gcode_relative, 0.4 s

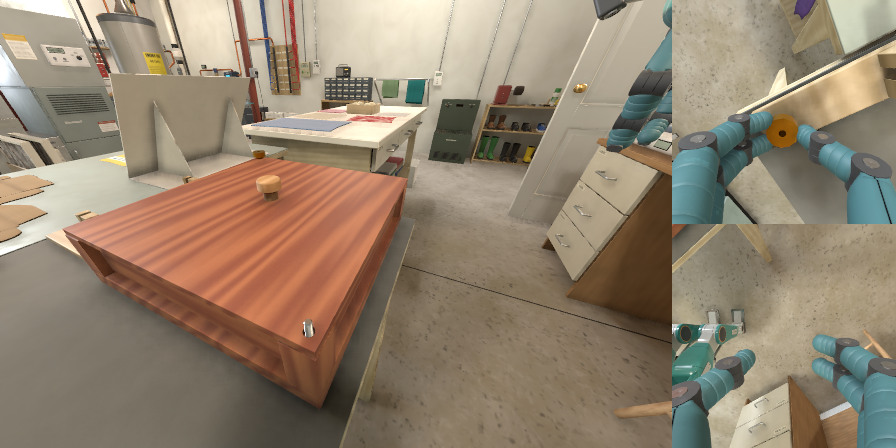R 250 -450 203, 0 0 -100, 7 -100 0, 50, tips 0 -34 146, 12 33 147, -12 33 147. L 412 689 36, 0 0 -100, 8 -100 0, 19, tips 0 19 145, 12 -18 146, -12 -17 147. Base. Head -30 32. Camera 186 -44 246, 73 -42 -53, -50 -87 0

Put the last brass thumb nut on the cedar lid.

T1 G91 G1 X0.0 Y0.0 Z0.0 A0.0 B0.0 C0.0 S50.0
T2 G91 G1 X1.6 Y-26.3 Z45.6 A0.0 B0.0 C1.8 S3.8
T2 M100 (thumb) 0.0 -1.7 -1.0
T2 M100 (index) 0.0 0.9 -0.9
T2 M100 (middle) 0.0 2.7 -0.4
